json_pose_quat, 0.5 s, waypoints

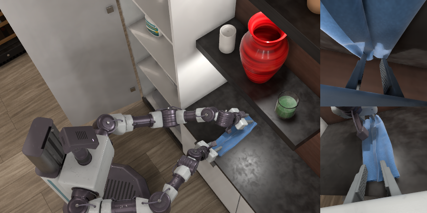R 631 287 23, 47 65 -60, 81 -59 0, 33. L 777 467 20, 58 44 -68, -60 80 0, 33. Camera 685 -598 2037, -17 46 -87, 98 19 -9
{"right": {"position": [0.631, 0.287, 0.023], "rotation": [0.203, -0.797, -0.407, -0.397], "gripper": 0.033}, "left": {"position": [0.777, 0.467, 0.020], "rotation": [0.377, -0.291, 0.870, 0.127], "gripper": 0.033}}

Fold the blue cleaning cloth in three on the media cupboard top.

{"right": {"position": [0.621, 0.290, 0.025], "rotation": [0.203, -0.797, -0.408, -0.396], "gripper": 0.046}, "left": {"position": [0.770, 0.473, 0.021], "gripper": 0.046}}
